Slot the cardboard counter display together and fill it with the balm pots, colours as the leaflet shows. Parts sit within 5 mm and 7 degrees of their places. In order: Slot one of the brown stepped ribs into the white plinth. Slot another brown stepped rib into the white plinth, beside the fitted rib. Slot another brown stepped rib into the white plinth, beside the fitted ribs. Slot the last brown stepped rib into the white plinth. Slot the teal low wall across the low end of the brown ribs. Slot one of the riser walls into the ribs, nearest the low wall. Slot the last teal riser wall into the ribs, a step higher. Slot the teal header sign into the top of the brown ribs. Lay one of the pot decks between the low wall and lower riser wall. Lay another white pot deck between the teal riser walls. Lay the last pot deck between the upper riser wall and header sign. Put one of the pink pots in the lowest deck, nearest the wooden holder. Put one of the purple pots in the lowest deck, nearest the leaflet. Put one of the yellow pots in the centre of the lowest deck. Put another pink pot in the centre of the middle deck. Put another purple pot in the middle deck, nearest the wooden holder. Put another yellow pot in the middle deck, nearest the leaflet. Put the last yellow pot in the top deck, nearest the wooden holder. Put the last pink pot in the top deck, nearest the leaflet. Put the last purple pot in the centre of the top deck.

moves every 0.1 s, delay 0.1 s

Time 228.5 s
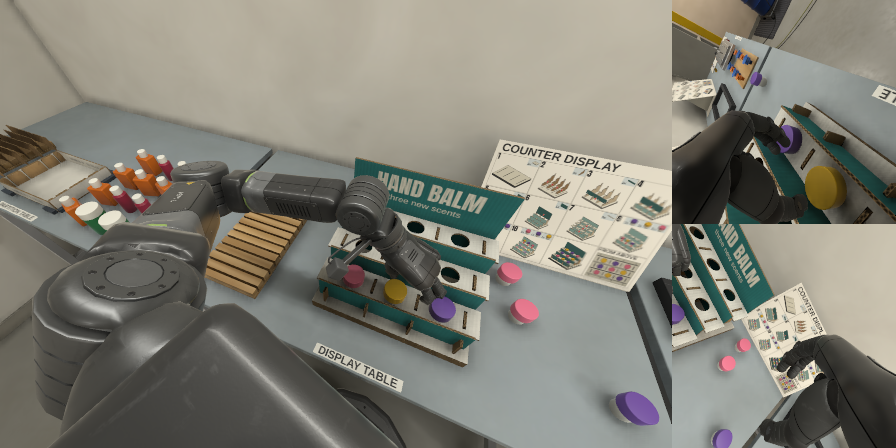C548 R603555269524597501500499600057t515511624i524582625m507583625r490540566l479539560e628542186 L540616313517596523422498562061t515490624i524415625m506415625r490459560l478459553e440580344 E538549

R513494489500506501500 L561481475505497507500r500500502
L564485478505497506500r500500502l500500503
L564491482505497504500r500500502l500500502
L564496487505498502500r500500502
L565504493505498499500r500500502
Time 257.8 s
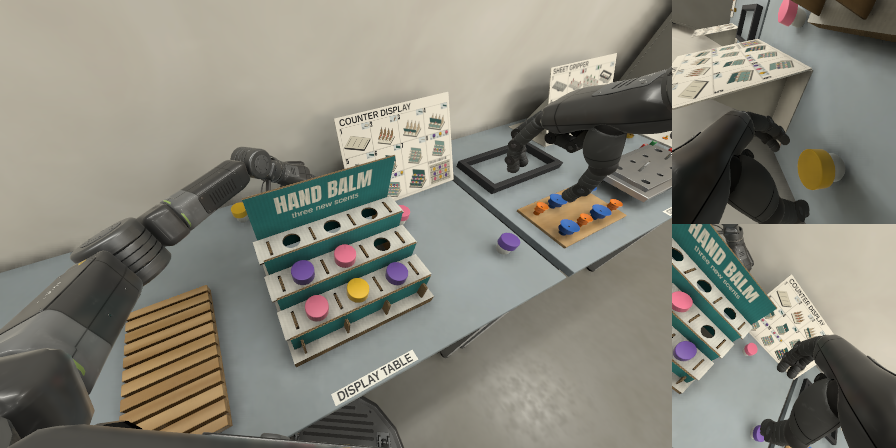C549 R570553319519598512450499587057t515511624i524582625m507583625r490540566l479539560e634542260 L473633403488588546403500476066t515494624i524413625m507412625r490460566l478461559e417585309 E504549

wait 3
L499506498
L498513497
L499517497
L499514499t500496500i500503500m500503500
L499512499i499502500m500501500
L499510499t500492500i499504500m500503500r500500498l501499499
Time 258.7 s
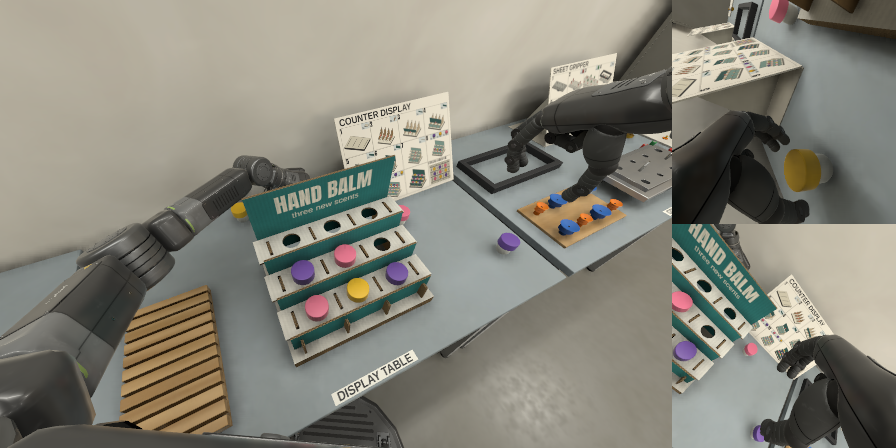C549 R570553319519598512450499587057t515511624i524582625m507583625r490540566l479539560e634542260 L473639402488588546403500476066t515494624i524413625m507413625r490460566l478461559e419587309 E504549

L499506499t500499500i500501500m500501500r500499500l501500500
L500501499t500495500i500503500m500503500r500500499
Lt500502500i500501500m500502500r500500501l500500501
Lt500498500i500503500m500502500
Lt500493500i500507500m500507500
Lt500489500i500512500m500512500
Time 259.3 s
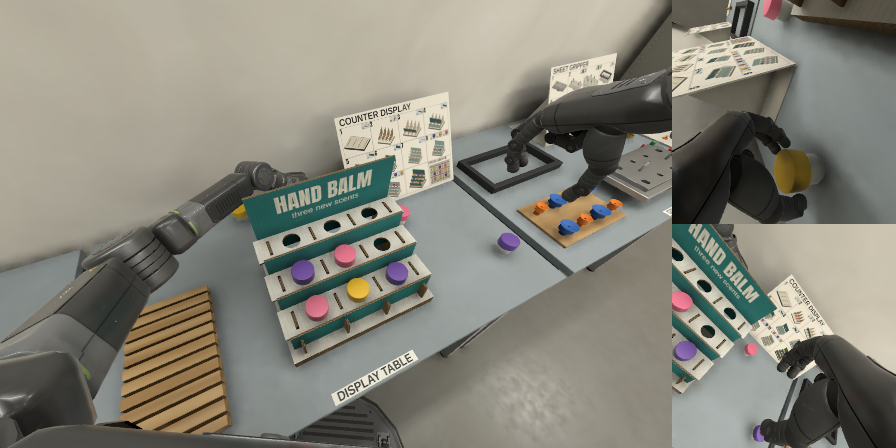C549 R570553319519598512450499587057t515511624i524582625m507583625r490540566l479539560e634542260 L473642402488588546403500476056t515488624i524417625m506417625r490460566l479461560e419589308 E504549

Lt500490500i500511500m500512500
Lt500498500i500500499m500499500
Lt501491499i499500500m500499499r500500497l500500498
Lt501486497i499502499m500501498
Lt501488498i499505500m500504499r500500497l501500497
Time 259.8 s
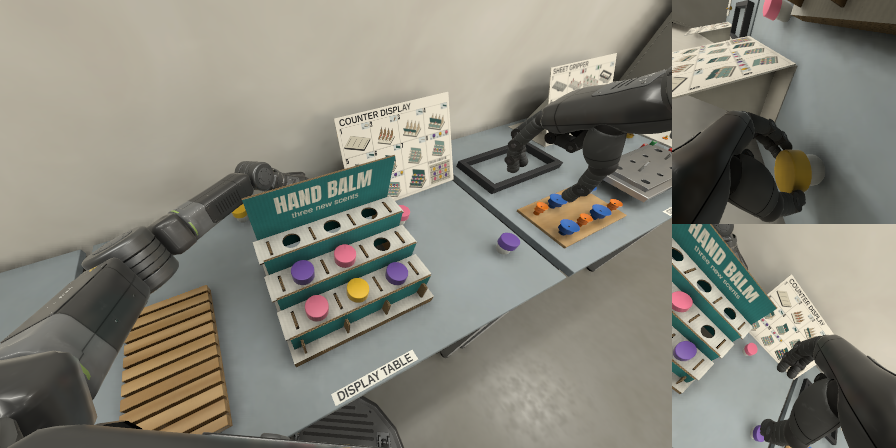C549 R570553319519598512450499587057t515511624i524582625m507583625r490540566l479539560e634542260 L473642402488588546403500476045t515483625i524423625m507423626r490460565l479461559e419589308 E504549

L499498499t501488498i500510499m500508498r500500497
L499493499r500500497l501499497
L499488499r500500497
L500482499i499508499r500500497l500500498
L499479499m499506499l500500498
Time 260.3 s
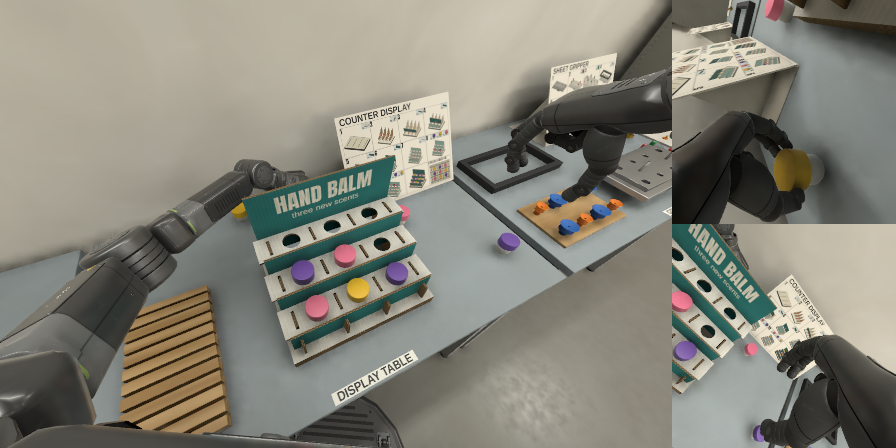C549 R570553319519598512450499587057t515511624i524582625m507583625r490540566l479539560e634542260 L473640402488588546403500476043t515481624i524424626m507423625r490460561l479460555e419588308 E504549

L499477500r500499497l500500498
L499480499e494490502
L500486499l500499498e496492502
hold
L499498499500500499500r499499499
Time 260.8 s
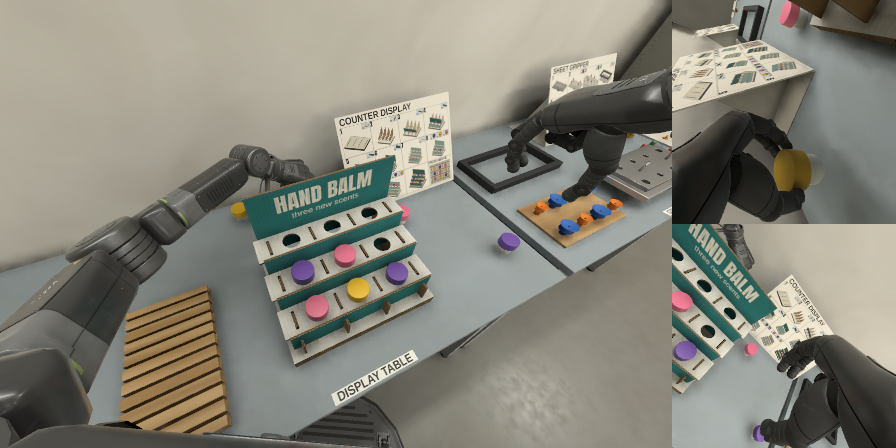C549 R570553319519598512451499587057t515511624i524582625m507583625r490540566l479539560e634542260 L473631402488588546403500476043t515481624i524424626m506423625r491459557l479460552e416584309 E504549

hold
hold
L500482500500499500500r500498499l500499500
L500464500500499501500
L502446501499499501500
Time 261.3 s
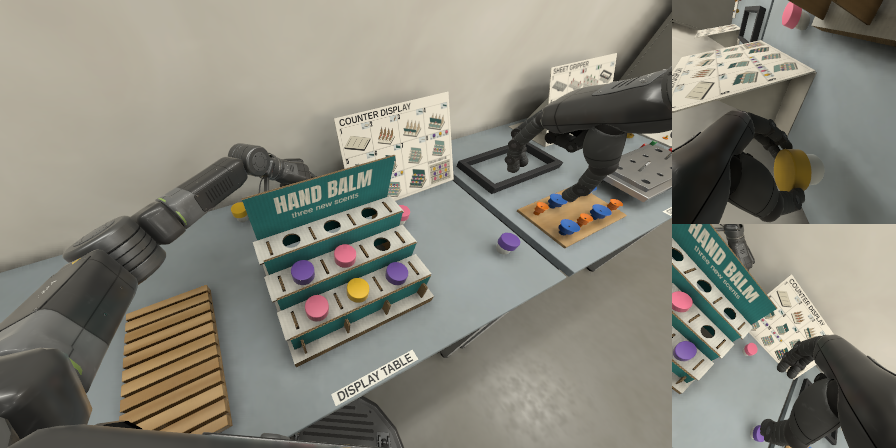C549 R570553319519598512450499587057t515511624i524582625m507583625r490540566l479539560e634542260 L473631402489588546403501476043t515481624i524424626m506423625r490458556l478459551e416583309 E504549

L503440501498498502500
L506433503498498502500
L509432503498498502500e511463514
L512432502498497502500e515461514
L515431500498497502500e519459513
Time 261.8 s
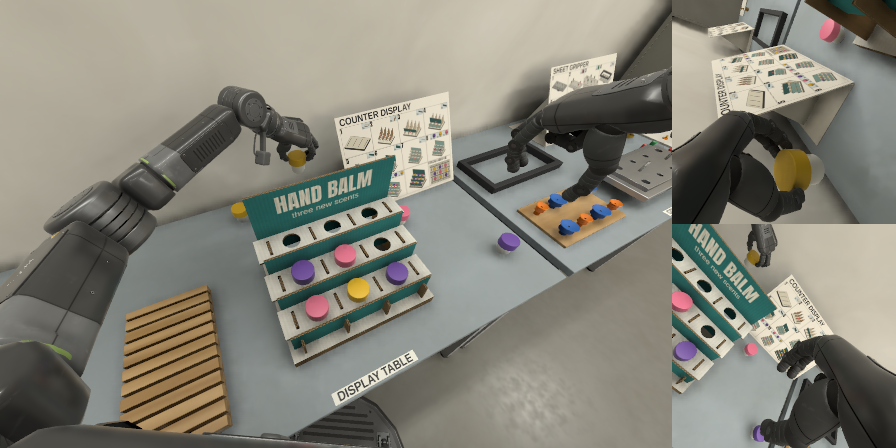C549 R570553319519598512450499587057t515511624i524582625m507583625r490540566l479539560e634542260 L475599403485589544404497473043t515481624i524424626m506423625r490457556l478458551e417569315 E504549

L519432496498497502500e524459513
L524433492498497502500e525458509
L529440484498497502500
L534445477499496501500
L539457467500496501500
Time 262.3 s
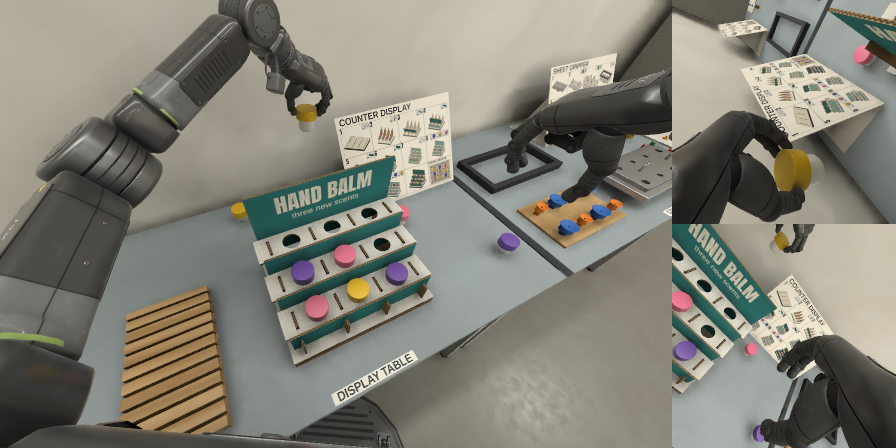C549 R570553319519598512450499587057t515511624i524582625m507583625r490540566l479539560e634542260 L486566401479590539406493468043t515481624i524424626m506423625r490457556l478458551e428548320 E504549

L543469458500496500500
L543486451501497499500
L541499447501497499500
L538512446502498499500
L536521446502498498500e506510502
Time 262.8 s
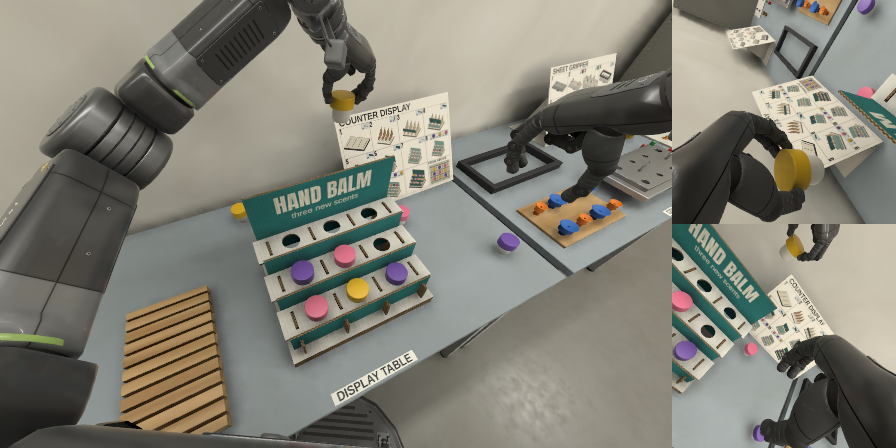C549 R570553319519598512450499587057t515511624i524582625m507583625r490540566l479539560e633542260 L507554380477589539408493462043t515481624i524424626m506423625r490457556l478458551e434542321 E504549

L532530448502498498500e507513502
Re500501500 L529536450502498498500e508517502
L526545453502499498500e510525502
L522548458502499498500e511526501
L517556465501499498500
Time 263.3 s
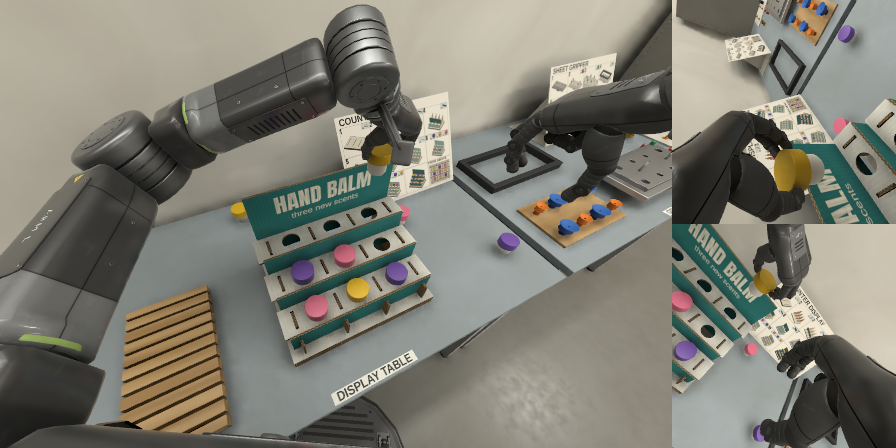C549 R570552319519598512451499587057t515511624i524582625m507583625r490540566l479539560e633542260 L524570354478588542409498458043t515481624i524424626m506423625r490457556l478458551e437550322 E504549

L513556472501500498500
L507559482
L504554490
L500544498t500487498i499508499m501506499
L498534502e496517496
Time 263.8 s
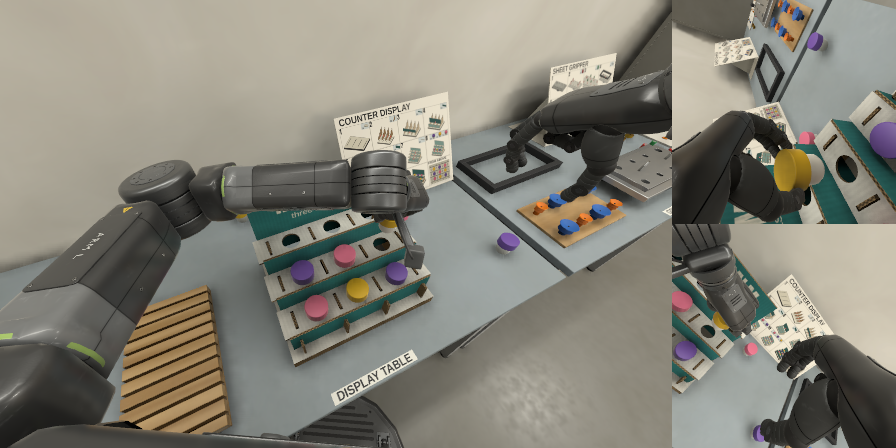C549 R570553319519598512451499587057t515511624i524582625m507583625r490540566l479539560e633542260 L530596343480588544409500458043t515481624i524424626m506423625r490457556l478458551e440567321 E504549

L497519502
hold
hold
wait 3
L498498500
hold
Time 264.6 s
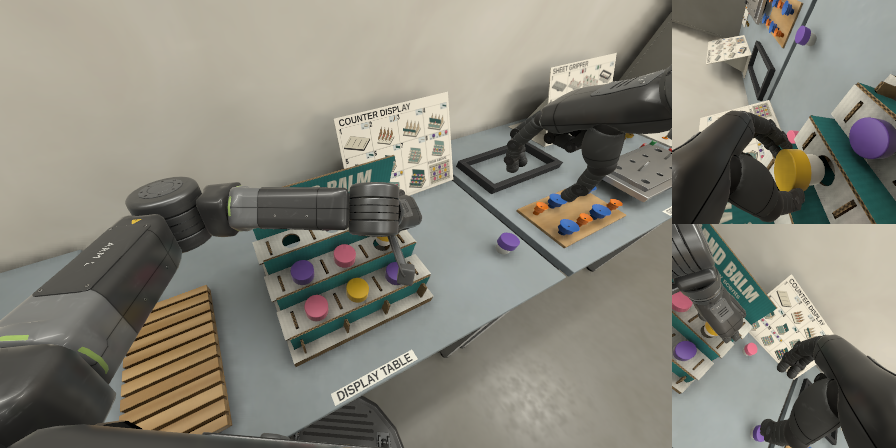C549 R570553319519598512450499587057t515511624i524582625m507583625r490540566l479539560e633542260 L530608343480588543409500458043t515481624i524424626m507423625r490457556l478458551e439572319 E504549

hold
hold
L498505499501500499500
L496511500501500498500
L496515500
L498515499
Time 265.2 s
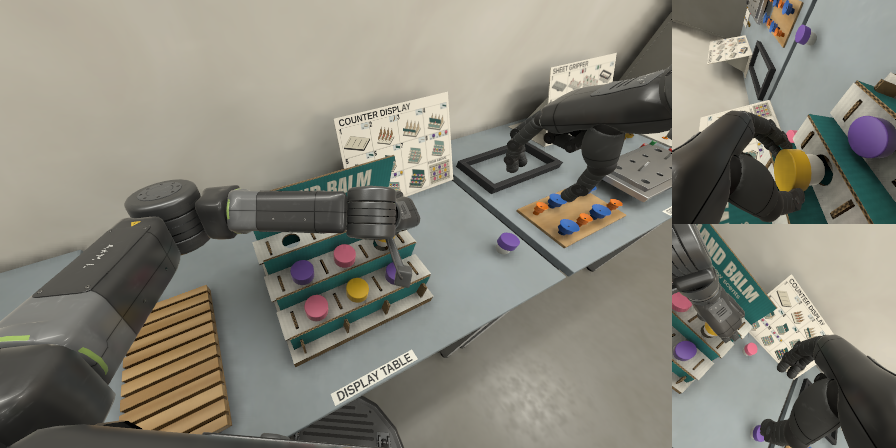C549 R570553319519598512450499587057t515511624i524582625m507583625r490540566l479539560e633542260 L529610344481588544409501458043t515481624i524424626m507423625r490457556l478458551e437573319 E504549

L499514499
L499513499
L499511499
L499508499
L499504499t502487498
